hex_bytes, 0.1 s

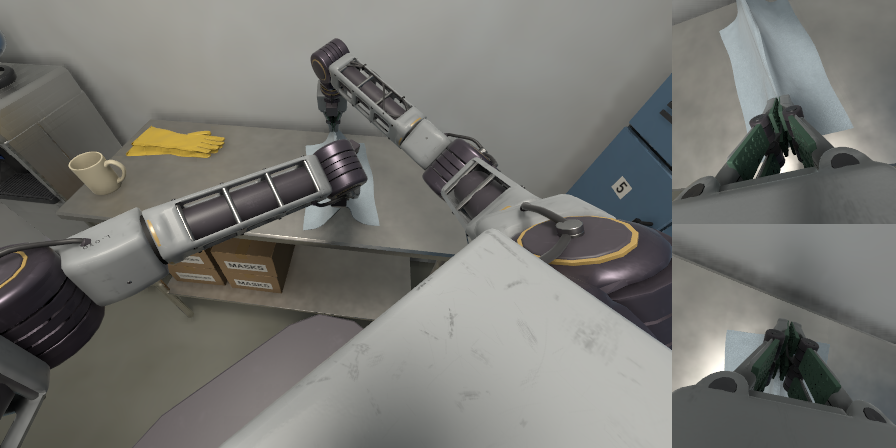R -6 483 810, 2 92 40, 100 0 -5, 2. L 11 477 495, 3 79 61, 100 1 -6, 1. Camera 1371, 0 77 63, 100 0 0

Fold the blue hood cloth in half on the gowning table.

83D8477297D27E8828FFF85E7B97427E2804829FCC
